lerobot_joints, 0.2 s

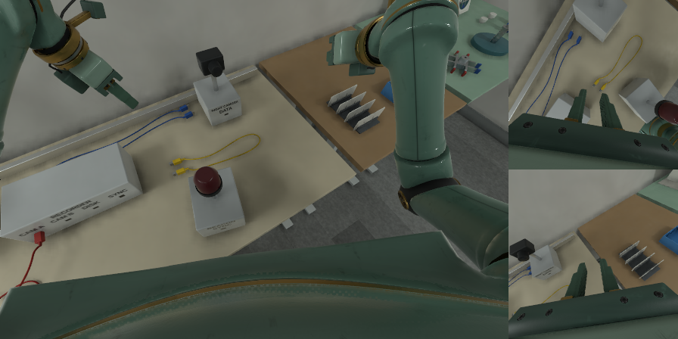R joints 35 23 -13 128 62 -127 70, 529 -246 310, 77 0 -64, 0 -100 0, 25. L joints 57 37 -33 105 119 -141 54, 502 227 266, 18 -18 -97, -71 -71 0, 26. Torso joints 376. Base. Camera 117 -8 594, 47 -6 -88, -12 -99 0
{"right_j1.pos": 35.4, "right_j2.pos": 23.0, "right_j3.pos": -13.2, "right_j4.pos": 127.9, "right_j5.pos": 62.0, "right_j6.pos": -127.5, "right_j7.pos": 69.7, "right_grip.pos": 23, "left_j1.pos": 57.0, "left_j2.pos": 37.3, "left_j3.pos": -33.5, "left_j4.pos": 105.1, "left_j5.pos": 118.8, "left_j6.pos": -140.6, "left_j7.pos": 54.1, "left_grip.pos": 24, "t1.pos": 376.4, "forward.pos": 0.0, "left.pos": 0.0, "turn_left.pos": 0.0}

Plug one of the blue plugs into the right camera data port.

{"right_j1.pos": 35.4, "right_j2.pos": 22.9, "right_j3.pos": -13.3, "right_j4.pos": 128.1, "right_j5.pos": 62.1, "right_j6.pos": -127.8, "right_j7.pos": 69.9, "right_grip.pos": 23, "left_j1.pos": 56.9, "left_j2.pos": 37.5, "left_j3.pos": -33.4, "left_j4.pos": 105.3, "left_j5.pos": 118.8, "left_j6.pos": -140.6, "left_j7.pos": 54.1, "left_grip.pos": 24, "t1.pos": 376.4, "forward.pos": 23.6, "left.pos": -28.6, "turn_left.pos": 0.0}
